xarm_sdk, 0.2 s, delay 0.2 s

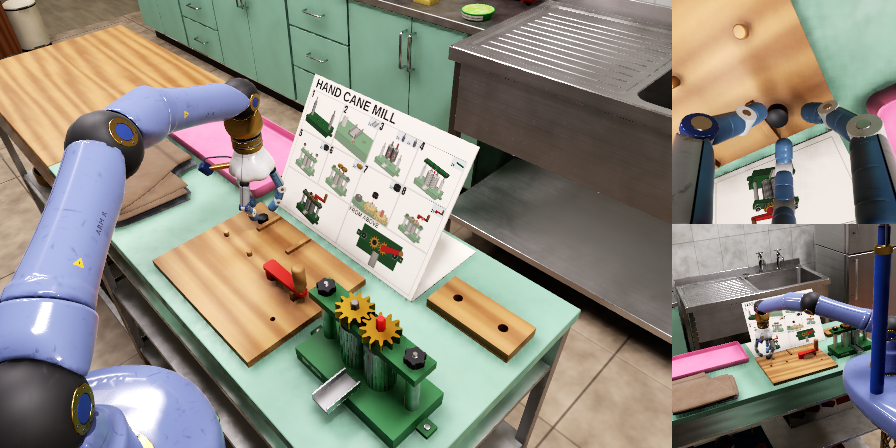R 559 376 34, 0 0 -100, 87 50 0, 36, tips 0 -26 147, 23 13 147, -22 13 147. Base. Camera 116 -414 720, 49 59 -64, 74 -67 -5
arm.set_servo_cartesian([559.3, 376.0, 33.8, -179.8, 0.1, 119.8])
arm.set_gripper_position(218)
arm.move_thumb(0.0, -26.3, 146.8)
arm.move_index(22.7, 13.2, 146.7)
arm.move_middle(-22.5, 12.9, 146.7)
base.move(0.0, 0.0, 0.0)

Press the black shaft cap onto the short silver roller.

arm.set_servo_cartesian([559.4, 373.9, 16.6, -179.8, 0.1, 119.3])
arm.set_gripper_position(152)
arm.move_thumb(0.0, -20.3, 146.8)
arm.move_index(18.1, 10.1, 146.7)
arm.move_middle(-17.5, 9.9, 146.7)
base.move(0.0, -0.1, 0.0)
